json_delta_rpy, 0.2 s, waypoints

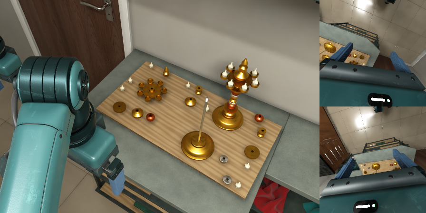R 392 -278 485, 0 0 -100, 0 100 0, 110. L 486 66 388, 0 -5 -100, -11 99 -5, 110. Base. Camera 265 -493 927, 54 33 -78, 52 -85 0

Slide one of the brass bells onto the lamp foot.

{"right": {"position": {"x": 0.2, "y": 0.0, "z": 0.2}}, "left": {"position": {"x": 5.8, "y": 1.4, "z": -28.3}, "rotation": {"roll": -4.1, "pitch": 0.7, "yaw": 8.3}}}
